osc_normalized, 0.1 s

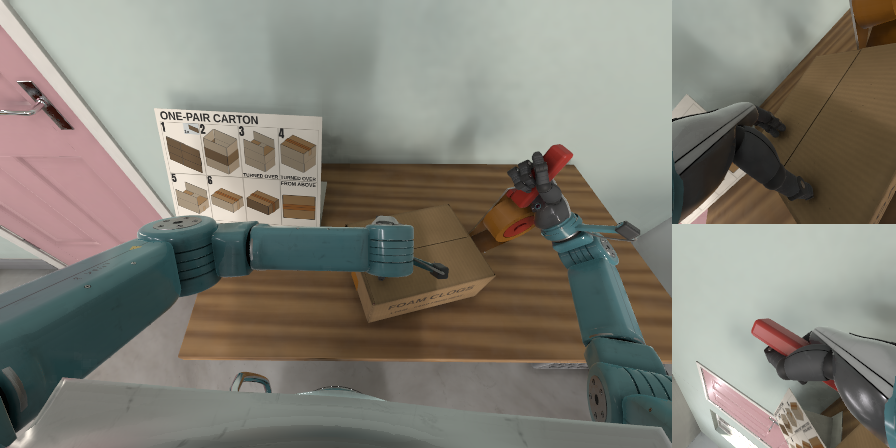R 502 -287 1099, -4 90 43, 99 -1 12, 0, tips 52 67 97, 20 39 72, 6 39 66. L 420 -74 927, 1 0 -100, -100 3 -1, 88, tips 15 5 124, 21 -98 125, 4 -97 124. Base. Head 4 54. Camera 111 4 1451, 59 4 -81, 7 -100 0

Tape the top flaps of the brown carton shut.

[-0.006, 0.001, 0.035, -0.005, -0.006, 0.009, 1.00, 0.000, 0.000, 0.000, 0.000, 0.000, 0.000, 0.000, 0.000, 0.000, 0.000, 0.000, 0.000, 0.000, 0.000, 0.000, -0.89, 0.000, 0.000, 0.000, 0.000, 0.000, 0.000, 0.000, 0.000, 0.000, 0.000, 0.000, 0.000, 0.000, 0.000]
